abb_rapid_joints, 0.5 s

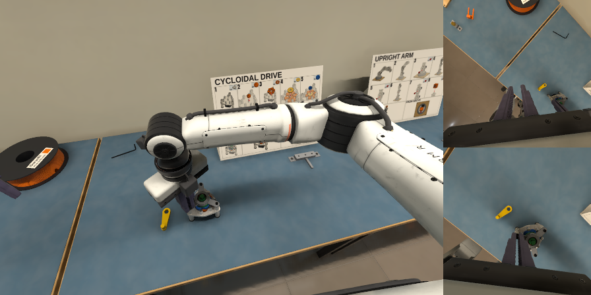R joints 79 6 -91 95 79 -89 -129, 377 46 96, 0 0 -100, 61 -79 0, 7. L joints 110 73 -84 124 -70 108 -70, 330 311 305, 0 0 -100, 82 -58 0, 21. Torso joints 383. Base. Head -9 48. Camera 148 -12 570, 66 -10 -74, -15 -99 0
T_ROB_R: MoveAbsJ [78.7,6.0,-91.2,95.0,78.8,-88.6,-128.7], vmax, fine, tool0;
T_ROB_R: g_MoveTo 6.9;
T_ROB_L: MoveAbsJ [110.2,73.1,-83.6,124.4,-69.6,107.6,-70.5], vmax, fine, tool0;
T_ROB_L: g_MoveTo 20.9;
Set_torso [382.6];
Set_base [0.0,0.0,0.0];
Set_head [-8.5,48.1];

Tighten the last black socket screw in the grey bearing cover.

T_ROB_R: MoveAbsJ [74.3,6.1,-86.6,95.2,74.6,-92.8,-66.5], vmax, fine, tool0;
T_ROB_R: g_MoveTo 4.6;
Set_head [-8.7,48.0];
